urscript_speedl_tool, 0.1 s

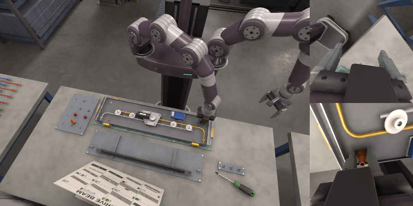R 259 966 433, -1 100 0, -97 -1 23, 29. L 590 855 452, -1 100 1, 33 1 -94, 90. Base. Camera 1015, -2 87 50, 100 2 0

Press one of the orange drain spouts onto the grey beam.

speedl(in_tool([0.001, 0.002, -0.027, 0.00, 0.00, 0.00]), a=5) # right
rq_move(158) # right
speedl(in_tool([0.000, 0.000, 0.000, 0.00, 0.00, 0.00]), a=5) # left
rq_move(11) # left
set_base([0.000, 0.000, 0.00])
